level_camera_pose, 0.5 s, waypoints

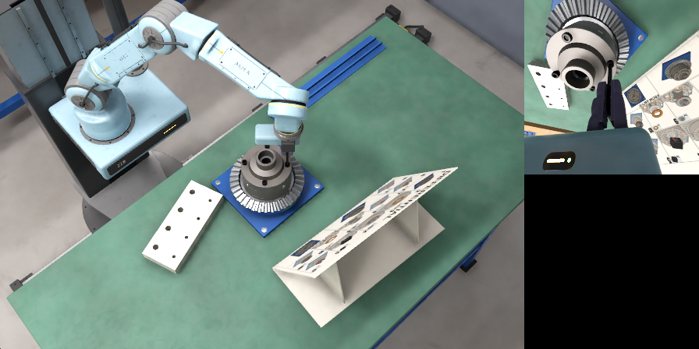R 16 1261 781, 0 100 0, 100 0 -4, 5. Base. Camera 1453, -3 87 49, 100 4 0
R504815445500600500600500496005 B500500500

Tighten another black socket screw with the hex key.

R504815446500600500566500575000
